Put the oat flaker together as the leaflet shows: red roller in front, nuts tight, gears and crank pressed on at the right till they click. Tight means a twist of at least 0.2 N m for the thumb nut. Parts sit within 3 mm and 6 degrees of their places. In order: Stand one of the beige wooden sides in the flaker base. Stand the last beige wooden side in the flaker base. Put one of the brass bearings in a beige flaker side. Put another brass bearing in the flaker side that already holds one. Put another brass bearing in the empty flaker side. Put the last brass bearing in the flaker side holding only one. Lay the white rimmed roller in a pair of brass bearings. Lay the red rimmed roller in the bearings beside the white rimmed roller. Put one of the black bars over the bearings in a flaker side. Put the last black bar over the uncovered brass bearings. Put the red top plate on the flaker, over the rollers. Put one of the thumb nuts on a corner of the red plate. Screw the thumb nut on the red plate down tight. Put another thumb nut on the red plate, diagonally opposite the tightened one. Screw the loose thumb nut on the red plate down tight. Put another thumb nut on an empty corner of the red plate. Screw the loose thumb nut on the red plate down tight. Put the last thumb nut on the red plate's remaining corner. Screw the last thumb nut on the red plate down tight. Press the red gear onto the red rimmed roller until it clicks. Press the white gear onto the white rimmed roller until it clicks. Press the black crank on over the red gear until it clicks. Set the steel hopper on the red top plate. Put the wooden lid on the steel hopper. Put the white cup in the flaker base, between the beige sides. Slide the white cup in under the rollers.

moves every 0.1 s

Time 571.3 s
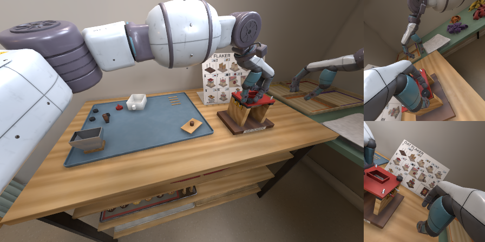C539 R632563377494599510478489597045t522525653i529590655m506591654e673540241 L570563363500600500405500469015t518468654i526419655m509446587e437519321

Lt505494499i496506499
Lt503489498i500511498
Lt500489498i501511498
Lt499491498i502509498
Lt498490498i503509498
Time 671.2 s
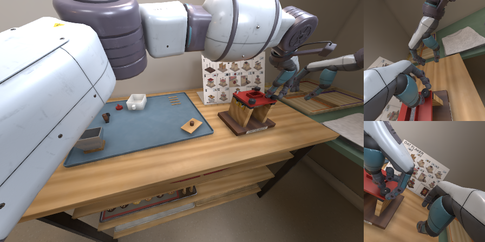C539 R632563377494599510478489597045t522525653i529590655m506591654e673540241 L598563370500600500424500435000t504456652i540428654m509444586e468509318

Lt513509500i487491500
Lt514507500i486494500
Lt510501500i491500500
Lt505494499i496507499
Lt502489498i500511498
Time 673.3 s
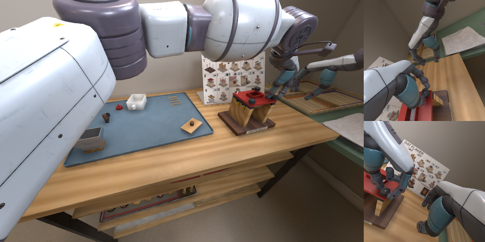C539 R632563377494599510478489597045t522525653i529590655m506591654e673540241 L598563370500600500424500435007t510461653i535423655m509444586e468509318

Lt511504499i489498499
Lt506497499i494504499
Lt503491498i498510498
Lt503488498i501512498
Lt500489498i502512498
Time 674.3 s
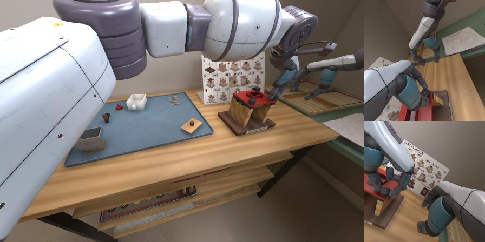C539 R632563377494599510478489597045t522525653i529590655m506591654e673540241 L598563370500600500424500435008t515462653i529422655m509444586e468509318

Lt498485498i504514497
Lt500486499i502514497
Lt502487498
Lt497497500i502503499
Lt496500499i504501499
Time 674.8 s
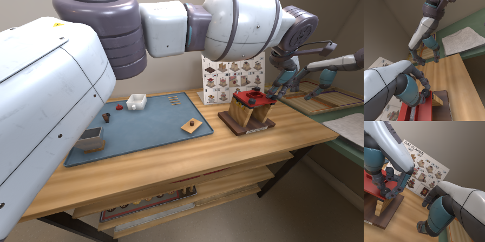C539 R632563377494599510478489597045t522525653i529590655m506591654e673540241 L598562370500600500424500435000t506456653i537428655m509444586e468509318

Lt497501499i503499499
Lt502505499i498496499
Lt509508500i491492500
Lt515509500i487492500
Lt514505500i488496500
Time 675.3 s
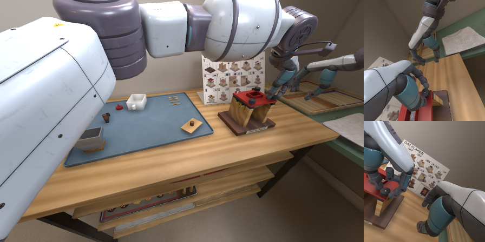C539 R632563377494599510478489597045t522525653i529590655m506591654e673540241 L598563370500600500424500435008t510461652i534422654m509444586e468509318

Lt509500500i493502500
Lt504493499i497508499
Lt502489498i500511498
Lt500489498i501511497
Lt499490498i502511497
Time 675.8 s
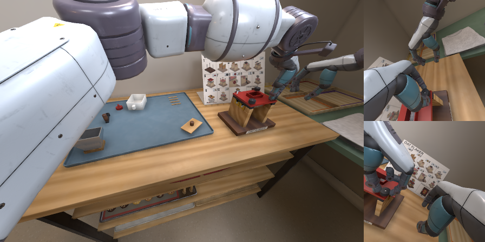C539 R632563377494599510478489597045t522525653i529590655m506591654e673540241 L598563370500600500424500435009t521462652i524422655m509444586e468509318

Lt498490498i503511497
Lt497489498i505512497
Lt496488498i505512497
Lt496487498i505513497
Lt497486498i504514497
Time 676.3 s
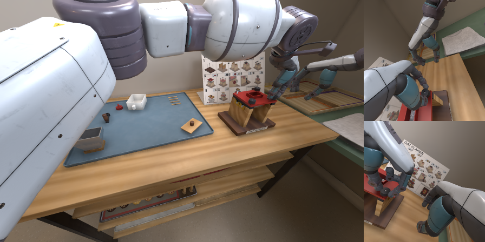C539 R632563377494599510478489597045t522525653i529590655m506591654e673540241 L598563370500600500424500435005t513460653i532424655m509444586e468509318

Lt498486498i503514497
Lt500486498i501513497
Lt497495499i502504499
Lt496498499i503501499
Lt496500500i504500499
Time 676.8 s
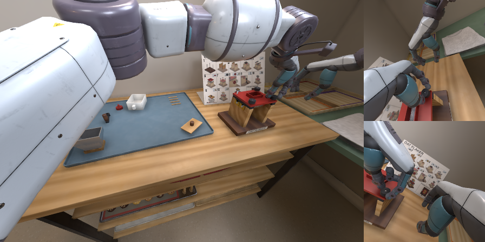C539 R632563377494599510478489597045t522525653i529590655m506591654e673540241 L598563370500600500424500435000t505456652i539428655m509444586e468509318

Lt500503500i501497499
Lt506507500i494493500
Lt513509500i488492500
Lt515508500i486494500
Lt511502500i490499500
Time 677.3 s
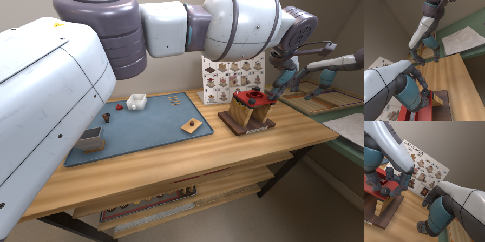C539 R632563377494599510478489597045t522525653i529590655m506591654e673540241 L598563370500600500424500435013t518465653i527420654m509444586e468509318

Lt506495499i495505499
Lt502490498i499510498
Lt502489498i501511498
Lt499490498i502511498
Lt498490498i503511498
Lt497489498i504511497
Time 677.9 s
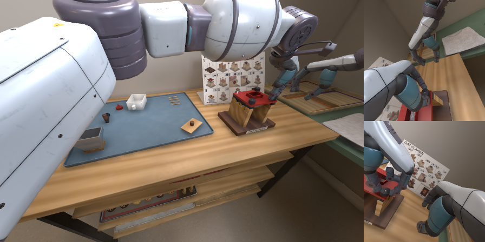C539 R632563377494599510478489597045t522525653i529590655m506591654e673540241 L598563370500600500424500435009t519462653i525422655m509444586e468509318

Lt496488498i505512497
Lt496487498i505513497
Lt496486498i504513497
Lt498486498i503514497
Lt499486498
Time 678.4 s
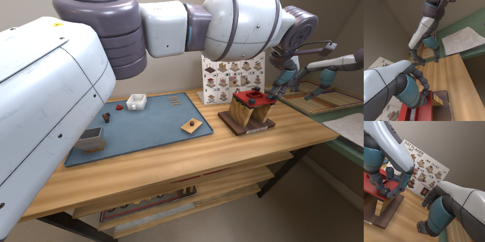C539 R632563377494599510478489597045t522525653i529590655m506591654e673540241 L598562370500600500424500435003t510458653i535426655m509444586e468509318

Lt501486498i500513497
Lt496496499i503503499
Lt495499499i504501499
L500502501t498501499i502499499
Lt504505500i497495500
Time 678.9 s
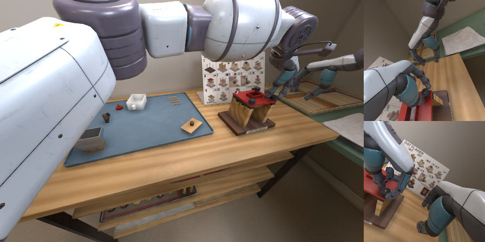C539 R632563377494599510478489597045t522525653i529590655m506591654e673540241 L598563370500600500424500435000t504457652i540428654m509444586e468509318

Lt511508500i490492500
Lt515508500i486492500
Lt513504500i488497500
Lt508499499i494503499
Lt503492499i498509499
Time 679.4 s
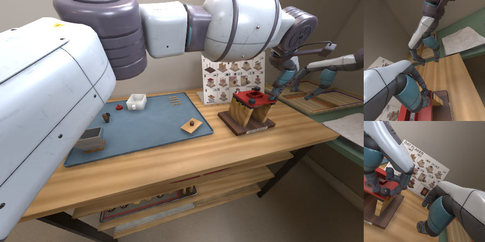C539 R632563377494599510478489597045t522525653i529590655m506591654e673540241 L598563370500600500424500435011t521464652i524420655m509444586e468510318

Lt502489498i500512498
Lt499489498i501512497
Li503511497
Lt498489498i504512497
Lt496488498i505512497
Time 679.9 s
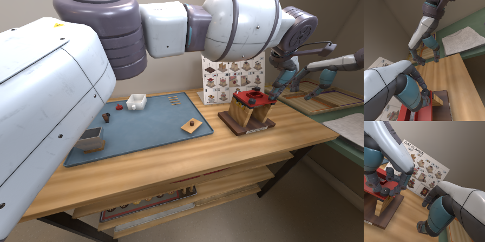C539 R632563377494599510478489597045t522525653i529590655m506591654e673540241 L598563370500600500424500435009t519462653i526422655m509444586e468509318

Lt495487498i505513497
Lt495486498i505514497
Lt497486498i504514497
Lt499486498i503515497
Lt501486498
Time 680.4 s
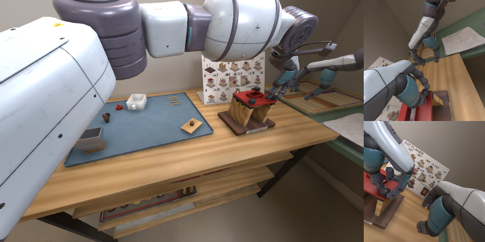C539 R632563377494599510478489597045t522525653i529590655m506591654e673540241 L598563370500600500424500435002t508458653i537427656m509444586e468509318

Lt497495499i502505498
Lt496499500i503501499
Li503499499
Lt501503500i499497500
Lt508507500i492493500
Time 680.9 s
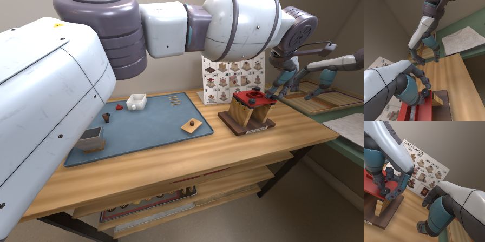C539 R632563377494599510478489597045t522525653i529590655m506591654e673540241 L598563370500600500424500435002t505457653i539426655m509444586e468510318

Lt514509500i487492500
Lt514507499i486494499
Lt510501499i492500499
Lt505494499i496507499
Lt503490498i500511498
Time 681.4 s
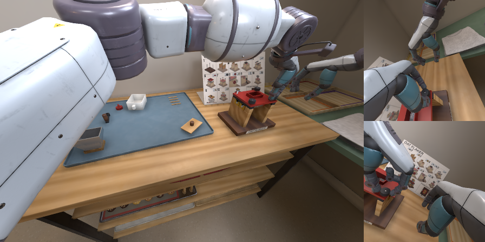C539 R632563377494599510478489597045t522525653i529590655m506591654e673540241 L598563370500600500424500435011t520464652i524421655m509444586e468510318

Lt500489498i501512498
Lt499489498
Lt498489498i503512497
Lt497488498i504512497
Lt497488498i506513497
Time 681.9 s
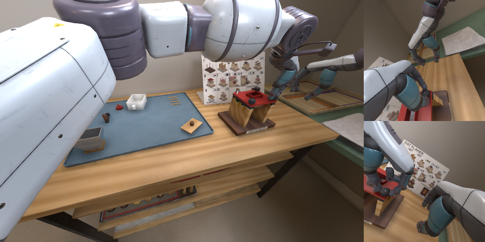C539 R632563377494599510478489597045t522525653i529590655m506591654e673540241 L598563370500600500424500435008t516462653i527422655m509444586e468509318

Lt497487498i506513497
Lt498486498i505514497
Lt499486498i503514497
Lt500486498
Lt498495499i502504499
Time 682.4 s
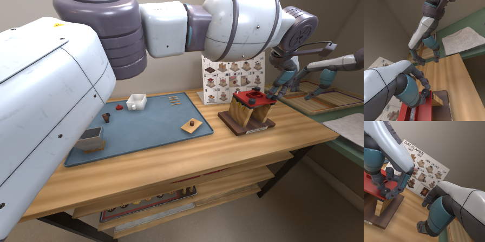C539 R632563377494599510478489597045t522525653i529590655m506591654e673540241 L598563370500600500424500435000t507456653i537428655m509444586e468509318

Lt497498500i503501499
Lt496500500i504500499
Lt499502500i501498500
Lt505507500i495494500
Lt512509500i489492500
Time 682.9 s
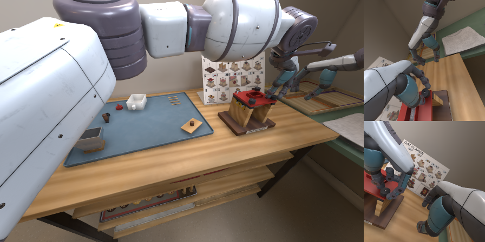C539 R632563377494599510478489597045t522525653i529590655m506591654e673540241 L598563370500600500424500435005t507459653i537425655m509444586e468510318

Lt515508500i486493500
Lt511503500i489498500
Lt506497499i494504499
Lt503491498i499510498
Lt502489498i501511498
Lt500490498i502511498
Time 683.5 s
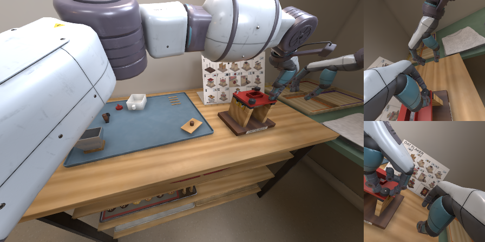C539 R632563377494599510478489597045t522525653i529590655m506591654e673540241 L598563370500600500424500435009t521462653i524422655m509444586e468510318

Lt499490498
Lt497489498i503511497
Lt496489498i504512497
Lt496487498i506512497
Lt496487498i505513497
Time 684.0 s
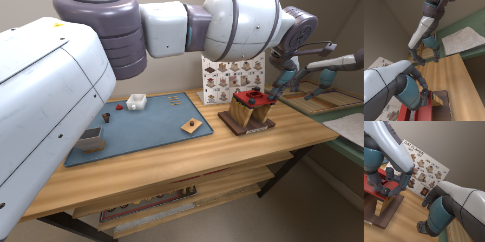C539 R632563377494599510478489597045t522525653i529590655m506591654e673540241 L598563370500600500424500435006t514460653i531424655m509444586e468509318

Lt497486498i504514497
Lt499486498i502514497
hold
Lt497496499i503503499
Lt496499499i504501499
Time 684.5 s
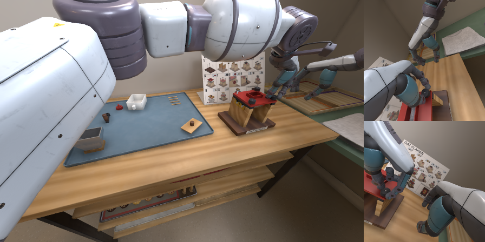C539 R632563377494599510478489597045t522525653i529590655m506591654e673540241 L598563370500600500424500435000t506456653i538428655m509444586e468509318

Lt497500500i503499499
Lt502505500i498496499
Lt509508500i491492500
Lt514509500i486492500
Lt513505500i487496500
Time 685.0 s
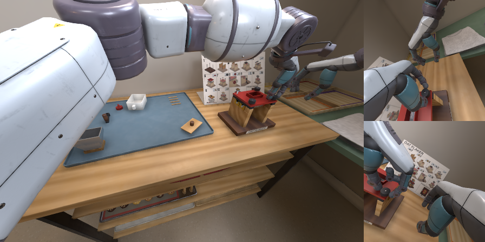C539 R632563377494599510478489597045t522525653i529590655m506591654e673540241 L598563370500600500424500435011t515464653i529420654m509444586e468510318

Lt509499499i493502499
Lt505493499i498507499
Lt502489498i500511498
Lt500490498i501511498
Lt499490498i502511498
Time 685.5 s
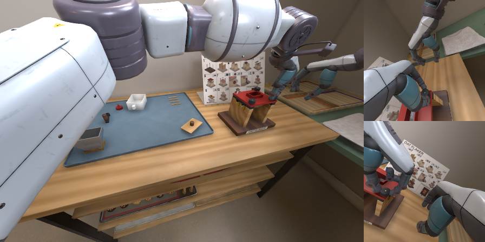C539 R632563377494599510478489597045t522525653i529590655m506591654e673540241 L598563370500600500424500435009t520462652i524422655m509444586e468510318

Lt498490498i503511498
Lt497489498i504511497
Lt496488498i505512497
Lt496487498i506513497
Lt497486498i505514497
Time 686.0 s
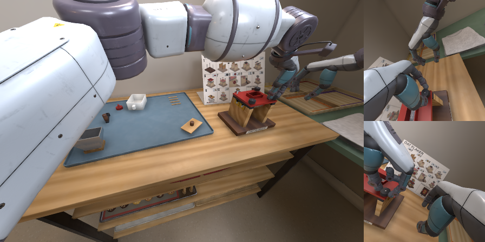C539 R632563377494599510478489597045t522525653i529590655m506591654e673540241 L598563370500600500424500435006t513460653i532424655m509444586e468509318

Lt498485498i503514497
Li501514497
Lt497495499i502505499
Lt496498499i503502499
Lt496499500i503500499
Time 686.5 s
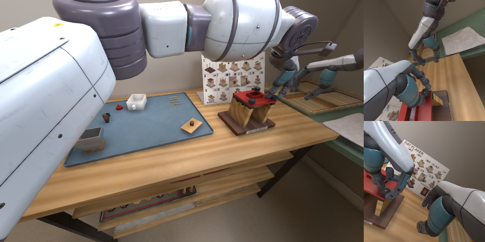C539 R632563377494599510478489597045t522525653i529590655m506591654e673540241 L598563370500600500424500435000t505457653i539429655m509444586e468509318

Lt500502500i500497499
Lt507506500i494493500
Lt513509500i488491500
L500500500t515507500i486493500
Lt510502499i490499499
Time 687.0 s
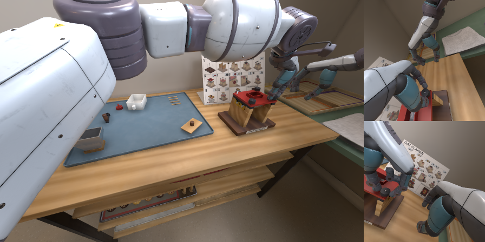C539 R632563377494599510478489597045t522525653i529590655m506591654e673540241 L598563370500600500424500435013t518465653i527419655m509444586e468510318

Lt505495499i495505499
Lt502490498i499510498
Lt502489498i500512498
Lt500489498i502512498
Lt499489498i503512498
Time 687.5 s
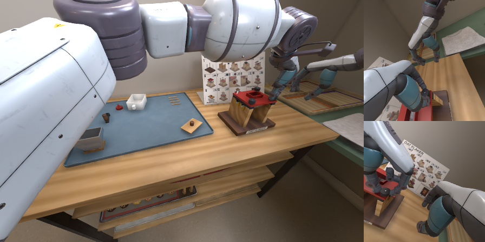C539 R632563377494599510478489597045t522525653i529590655m506591654e673540241 L598563370500600500424500435010t520463653i524422655m509444586e468510318

Lt497489498i504512497
Lt496488498i505512497
Lt495487498i506513497
Lt496486498i506514497
Lt497485498i504514497
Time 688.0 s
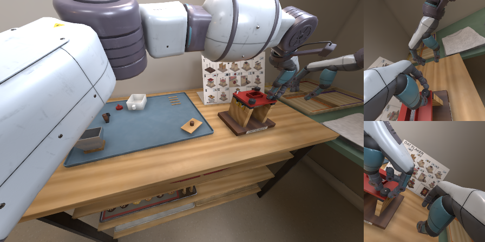C539 R632563377494599510478489597045t522525653i529590655m506591654e673540241 L598563370500600500424500435005t511460653i534425656m509444586e468509318

Lt499485498i501514497
hold
Lt497497499i502503499
Lt496499499i504501498
Lt498501500i503499499
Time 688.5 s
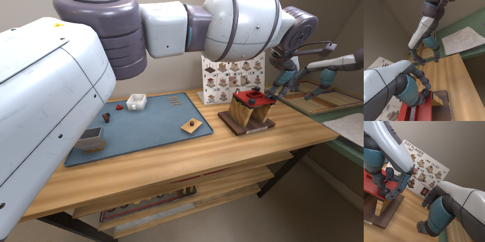C539 R632563377494599510478489597045t522525653i529590655m506591654e673540241 L598563370500600500424500435000t504456653i540428654m509444586e468509318

Lt503505500i497495500
Lt511508500i490492500
Lt515508500i486493500
Lt513505499i488497499
Lt508498499i494503499
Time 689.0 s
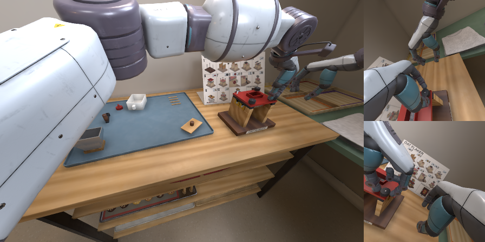C539 R632563377494599510478489597045t522525653i529590655m506591654e673540241 L598563370500600500424500435012t518464653i526419655m509444586e468510318

Lt504492499i498509499
Lt502489498i500512498
Lt499489498i501512498
Li502511497
Lt498489498i504512497
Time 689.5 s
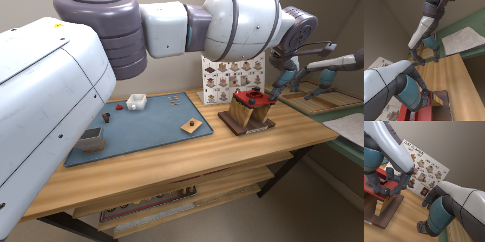C539 R632563377494599510478489597045t522525653i529590655m506591654e673540241 L598563370500600500424500435009t520463653i524421655m509444586e468510318

Lt497489498i505512497
Lt496488498i505513497
Lt497487498i505513497
Lt498487498i504513497
Lt499487498i502513497
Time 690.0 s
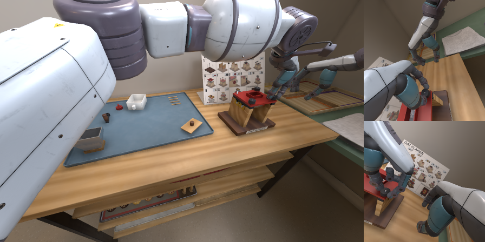C539 R632563377494599510478489597045t522525653i529590655m506591654e673540241 L598563370500600500424500435004t511459653i533425655m509444586e468510318

Lt501488498i500512497
Lt497497500i502503499
Lt496500500i504500499
Lt496501500i503499499
Lt501504500i499497500
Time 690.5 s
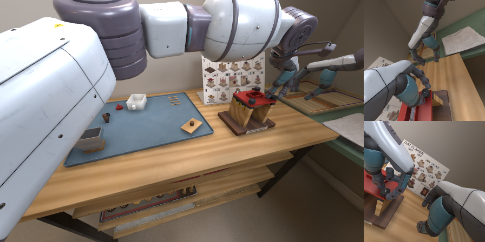C539 R632563377494599510478489597045t522525653i529590655m506591654e673540241 L598563370500600500424500435001t505457653i539427654m509444586e468510318

Lt507507500i493494500
Lt513508500i488493500
Lt513506500i487495500
Lt509500499i492500499
Lt505494499i497507499
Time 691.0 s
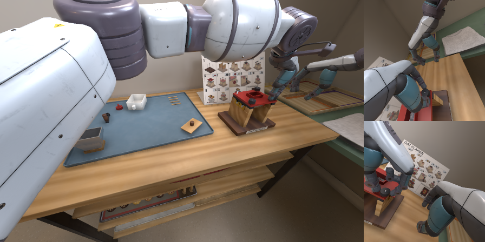C539 R632563377494599510478489597045t522525653i529590655m506591654e673540241 L598563370500600500424500435012t520464652i524420654m509444586e468510318

Lt502489498i500511498
Lt500489498i501512498
hold
Lt499490498
Li502511497
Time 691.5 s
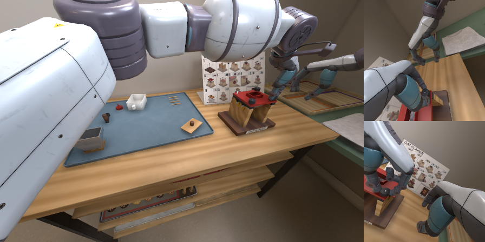C539 R632563377494599510478489597045t522525653i529590655m506591654e673540241 L598563370500600500424500435009t519463653i524422655m509444586e468510318

Li503511497
Lt499489497
Li503511497
Lt499489498
Li502511497
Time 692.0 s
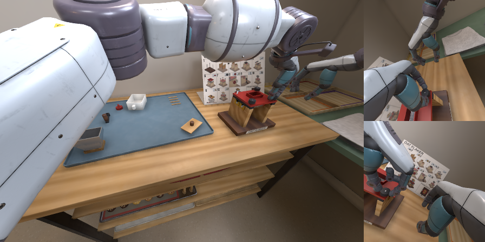C539 R632563377494599510478489597045t522525653i529590655m506591654e673540241 L598563370500600500424500435008t516462653i527422655m509444586e468510318

Lt500498500i502502500
Lt500501499i502500499
Lt499503499i502498499
Lt500503499i501498499
Lt501502500i498498500
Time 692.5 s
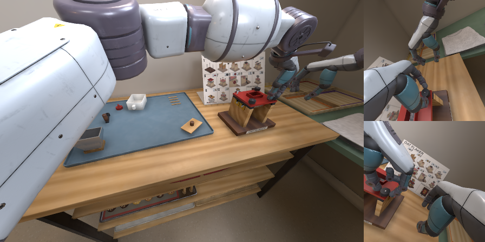C539 R632563377494599510478489597045t522525653i529590655m506591654e673540241 L598563370500600500424500435012t516465652i529420654m509444586e468510318

Lt504502500i496499500
Lt505501500i495499500
Lt504499500i497501500
Lt503495499i499505499
Lt502490499i500510499
